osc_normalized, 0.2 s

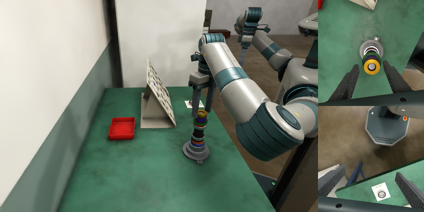R 338 -156 273, 0 0 -100, 0 100 0, 128. L 432 356 218, 0 0 -100, -51 -86 0, 62. Base. Camera 321 998 616, 36 -78 -51, -90 -43 1

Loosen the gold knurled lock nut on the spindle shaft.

[0.000, 0.000, 0.000, 0.000, 0.000, 0.000, -1.00, -0.001, -0.001, -0.005, 0.000, 0.000, 0.000, 0.02, 0.000, 0.000, 0.000]
